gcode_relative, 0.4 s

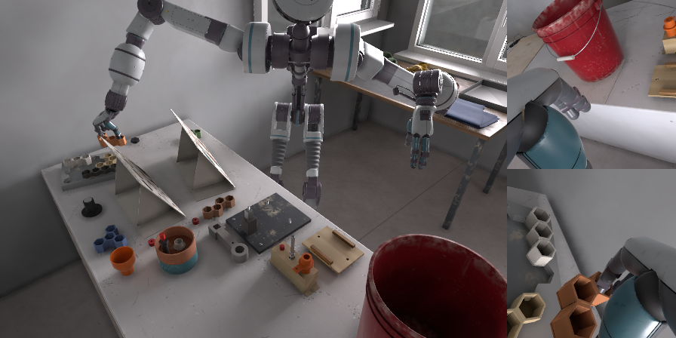R 226 -925 131, -21 3 -98, -12 -99 -1, 47, tips 22 11 153, 21 103 154, 9 55 79. L 490 437 317, 0 0 -100, -100 0 0, 119, tips 21 14 152, 30 -130 154, 6 -130 154. Base. Camera 1628 53 1028, -80 -14 -59, -16 99 -2

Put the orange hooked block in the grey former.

T1 G91 G1 X66.0 Y-40.4 Z-3.6 A0.0 B0.1 C13.7 S32.1
